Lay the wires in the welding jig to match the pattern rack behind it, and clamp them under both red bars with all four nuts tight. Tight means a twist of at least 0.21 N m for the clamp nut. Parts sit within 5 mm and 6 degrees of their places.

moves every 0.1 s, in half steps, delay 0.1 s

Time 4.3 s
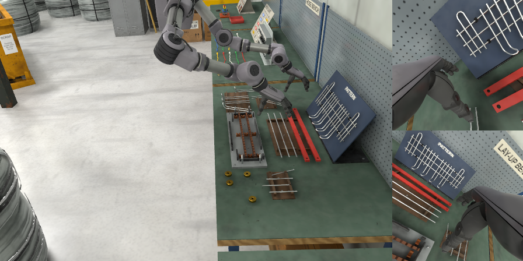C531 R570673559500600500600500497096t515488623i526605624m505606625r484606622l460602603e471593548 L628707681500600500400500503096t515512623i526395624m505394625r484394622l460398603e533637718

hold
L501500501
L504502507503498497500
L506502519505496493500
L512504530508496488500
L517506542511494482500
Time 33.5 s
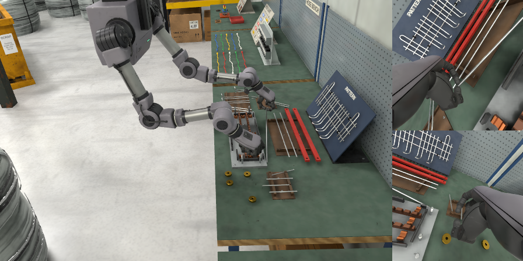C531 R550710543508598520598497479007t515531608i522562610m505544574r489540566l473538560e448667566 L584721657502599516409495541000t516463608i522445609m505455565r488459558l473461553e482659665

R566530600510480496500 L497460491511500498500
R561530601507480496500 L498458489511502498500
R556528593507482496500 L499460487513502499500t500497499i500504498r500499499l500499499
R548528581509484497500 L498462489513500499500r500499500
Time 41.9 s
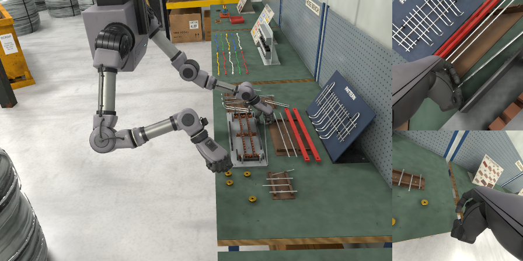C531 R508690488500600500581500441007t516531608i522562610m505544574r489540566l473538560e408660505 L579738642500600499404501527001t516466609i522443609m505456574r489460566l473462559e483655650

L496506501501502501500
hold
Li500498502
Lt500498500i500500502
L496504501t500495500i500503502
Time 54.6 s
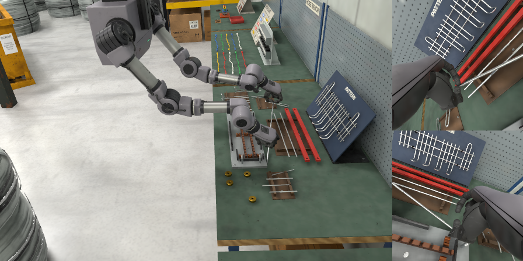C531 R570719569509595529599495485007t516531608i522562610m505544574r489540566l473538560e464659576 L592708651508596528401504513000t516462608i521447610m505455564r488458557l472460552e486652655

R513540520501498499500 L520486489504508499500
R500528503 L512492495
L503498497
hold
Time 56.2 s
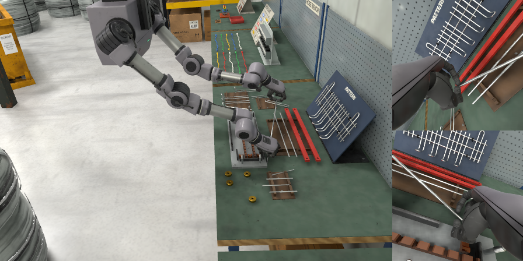C531 R571734571509595529599494486007t516531608i522562610m505544574r489540566l473538560e472653574 L595706650509595529401504517000t516462608i521447610m505455564r488458557l472460552e489650655

Rt500505500i500496500
Rt500506500i500495500
Ri500495500
Rt500503500i500495500 Lt500497498i500504497
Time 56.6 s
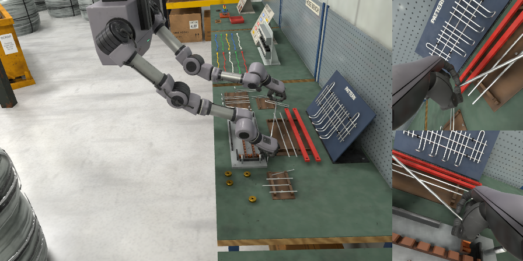C531 R571734572509595529599494486000t516536608i522557610m505544574r489540566l473538560e472653574 L595706650509595529401504517000t516462608i521447610m505455564r488458557l472460552e489650655

Rt500502500i500495500
Rt500499500i500498499
Rt501501498i500497497m500500498r500500499l500500499
Rt501504497i500495496m500500497r500500497l500500497
Rt501505497m500500497
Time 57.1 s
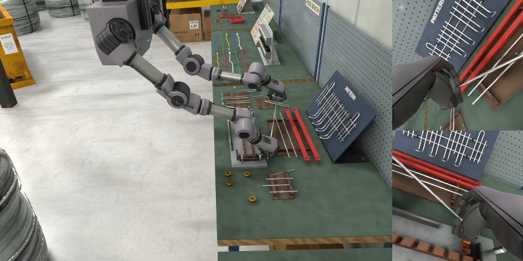C531 R571734572509595529599494486000t516536608i522555610m505544573r489540565l473538559e472652574 L595706650509595529401504517000t515462608i521447609m505455564r488458557l472460552e489650655

Rt500506498i499493497m500500497r500500497
Rm500500497r500500497l500500498
Rm500500497l500500498
Rm500500497r500500497l500500498
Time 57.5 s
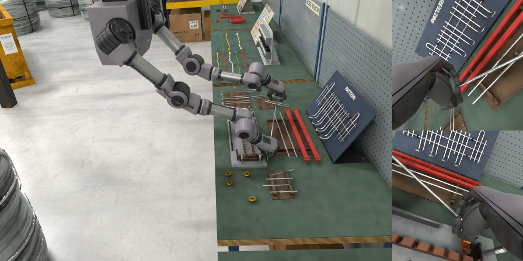C531 R571734572509595529599495486000t516537607i522555610m505544569r489540561l473538556e472652574 L595706650509595529401504517000t515462608i521447609m505455564r488458557l472460552e489650655

R500496500m500500497r500501497l500500498 L500496500
R500490500m500500497l500501498 L500490500
R500484500499498501500 L501492501497500503500
R499478499494498503500m500500497r500501498l500501498 L501500504493500504500
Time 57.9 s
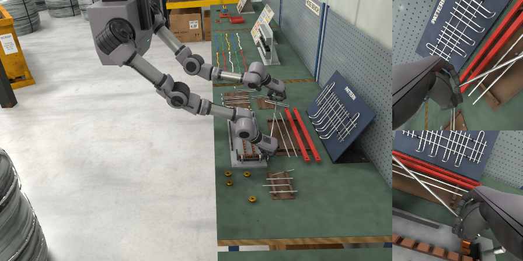C531 R571733572509595529599495486000t516537608i522555610m505544566r488541558l473538553e471653575 L595705650509595529402504517000t515462608i521447609m505455564r488458557l472460552e489650655

R499472499487500504500 L504512507487500504500
R497464497480500508500 L502522511480500505500
R499456496476500509500m500501499r500501499l500501499 L502528511474500508500
R502448496473500509500 L504532510473500509500
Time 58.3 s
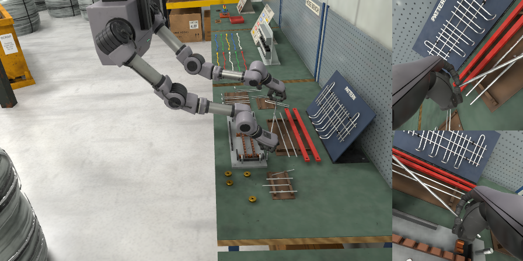C531 R570726570505598519599497487000t516537608i522555610m505544563r488542556l473539552e468656579 L595709651506598518401503516000t515462608i521447609m505455564r488458557l472460552e491650659

R500452497474500508500 L504532507476500509500
R501458499479500506500 L501526504480500508500
R501474499486500505500 L501514501487500504500
L500508500493500501500
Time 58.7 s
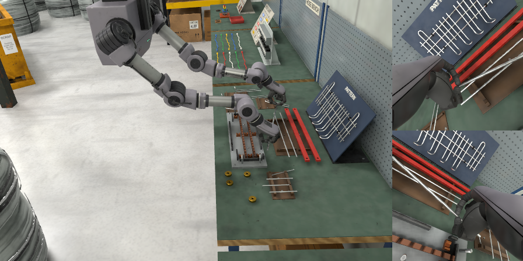C531 R570717569500600502599500487000t516537608i522555610m505545563r488543556l472540551e468655584 L596715652500600502401499516000t515462608i521447609m505455564r488458557l472460552e494648663

hold
R500500500500498500500
hold
hold
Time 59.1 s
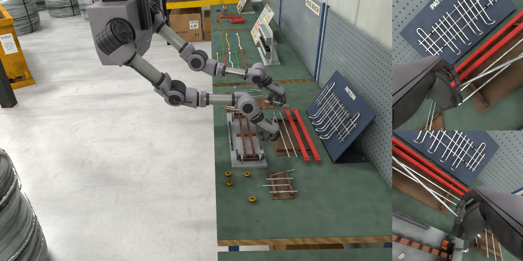C531 R570716569500600500599500487000t516537608i522555610m505545563r488543556l472540551e468655584 L596715652500600500401500516000t515462608i521447609m505455564r488458557l472460552e494648663

B496499501
B485498505
B469496509
B455494513
